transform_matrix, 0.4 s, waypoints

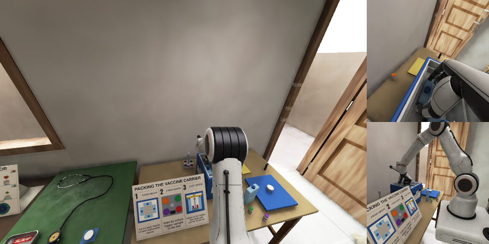R 637 -305 178, 26 -2 -96, -9 -100 0, 58, tips 21 13 177, 21 120 178, 9 64 89, -15 61 79, -31 60 72. Base. Camera 29 128 900, 84 -26 -47, -30 -96 0
matrix: 0.960 -0.092 0.263 0.637 -0.089 -0.996 -0.025 -0.305 0.265 0.000 -0.964 0.178; gripper: 0.058; thumb: 0.021 0.013 0.177; index: 0.021 0.120 0.178; middle: 0.009 0.064 0.089; ring: -0.015 0.061 0.079; little: -0.031 0.060 0.072
base: 0.000 0.000 0.000

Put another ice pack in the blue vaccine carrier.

matrix: 0.960 -0.092 0.264 0.637 -0.089 -0.996 -0.025 -0.305 0.265 0.000 -0.964 0.180; gripper: 0.063; thumb: 0.021 0.008 0.177; index: 0.021 0.125 0.178; middle: 0.009 0.064 0.090; ring: -0.015 0.061 0.080; little: -0.030 0.059 0.073
